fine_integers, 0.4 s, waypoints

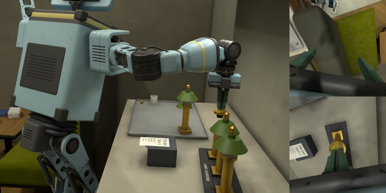R 93 -722 1053, 0 0 -100, 46 -89 0, 7. L 353 249 1213, 0 0 -100, 0 100 0, 110. Base. Camera -956 -1034 1382, 81 51 -28, 54 -84 4
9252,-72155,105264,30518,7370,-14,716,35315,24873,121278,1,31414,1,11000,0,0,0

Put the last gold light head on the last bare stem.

8593,-72445,105264,30572,7141,-21,0,35354,24899,121253,-1,31413,0,11000,2,4,0
